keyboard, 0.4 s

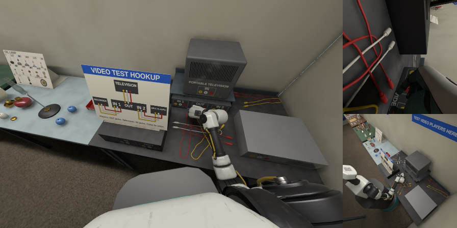R 153 613 464, 15 75 65, -98 1 21, 14, tips 15 26 124, 15 67 126, 6 44 75, -10 40 66, -22 39 59. Base. Head -9 52. Camera 661, 0 80 60, 100 0 0

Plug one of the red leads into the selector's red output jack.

> f4 w1 x1 thumb 0 1 1
